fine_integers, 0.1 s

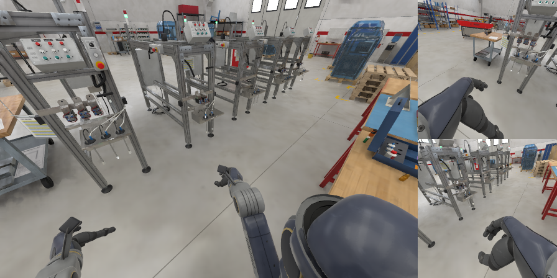R 426 -237 199, 58 33 -75, 50 -86 0, 34, tips 15 23 124, 24 72 125, 6 72 125, -10 40 66, -21 39 59. L 430 226 202, 58 -34 -74, -51 -86 0, 96, tips 15 12 123, 23 -106 124, 6 -106 125, -10 -40 66, -22 -40 60. Base. Head -25 38. Camera 112 -37 710, 71 -33 -62, -42 -91 0
42638,-23734,19931,-26787,-7215,-10214,3399,1500,2258,12402,2366,7160,12521,646,7155,12484,-958,4007,6574,-2101,3927,5943,42964,22584,20234,26723,-7237,10258,9600,1511,1229,12299,2323,-10556,12428,595,-10619,12530,-997,-3977,6632,-2171,-3950,5976,0,0,0,-4378,6624

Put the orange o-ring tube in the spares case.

42591,-23715,19966,-26786,-7217,-10235,3445,1501,2199,12413,2365,7178,12524,644,7195,12495,-963,4002,6539,-2076,3923,5938,42913,22609,20252,26721,-7237,10267,9600,1502,1199,12308,2259,-10567,12423,550,-10621,12530,-1022,-3965,6687,-2139,-3915,6039,1153,80,-70,-4378,6625
